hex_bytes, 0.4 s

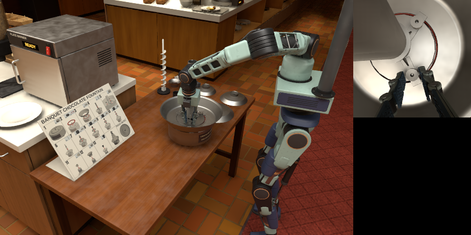R 74 783 1187, 6 98 21, 96 0 -27, 31. Base. Camera 923, 1 54 84, 100 -1 0

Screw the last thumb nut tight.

80981D7F597680E1B1C6C800800800
